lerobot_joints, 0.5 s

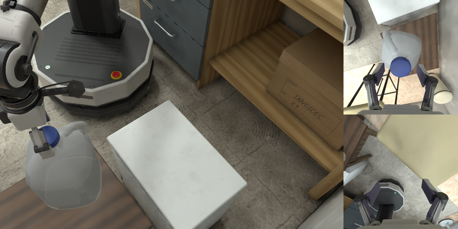R joints 128 0 65 0 -63 0, 680 -249 731, 0 0 -100, 0 -100 0, 96. L joints 114 -6 36 2 -77 -59, 739 184 716, 0 1 -100, 90 44 0, 77. Torso joints 344. Camera 1028 467 1290, -55 -4 -83, -12 99 3
{"right_j1.pos": 128.5, "right_j2.pos": 0.0, "right_j3.pos": 65.3, "right_j4.pos": -0.1, "right_j5.pos": -63.0, "right_j6.pos": 0.1, "right_grip.pos": 100, "left_j1.pos": 113.6, "left_j2.pos": -5.8, "left_j3.pos": 36.3, "left_j4.pos": 2.0, "left_j5.pos": -76.9, "left_j6.pos": -59.4, "left_grip.pos": 80, "t1.pos": 344.5}

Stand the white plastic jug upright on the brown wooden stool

{"right_j1.pos": 128.6, "right_j2.pos": 0.0, "right_j3.pos": 65.4, "right_j4.pos": -0.1, "right_j5.pos": -62.9, "right_j6.pos": 0.1, "right_grip.pos": 100, "left_j1.pos": 118.4, "left_j2.pos": -5.8, "left_j3.pos": 41.1, "left_j4.pos": 2.7, "left_j5.pos": -76.2, "left_j6.pos": -59.7, "left_grip.pos": 92, "t1.pos": 344.5}
